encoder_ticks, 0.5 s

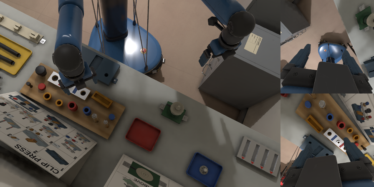R joints 15 11 101 0 -111 -20, 478 -320 181, 0 0 -100, 9 -100 0, 93. L joints -4 21 90 0 -111 4, 553 186 203, 0 0 -100, 0 -100 0, 94. Torso joints 830. Base. Camera 811 -277 1011, -26 17 -95, 36 93 7
2214,2167,3193,2047,782,1825,93,2008,2286,3071,2048,787,2088,94,830,0,0,2048

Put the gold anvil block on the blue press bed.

2150,2176,3043,2049,927,1649,48,2007,2285,3072,2048,786,2089,94,830,0,0,2048
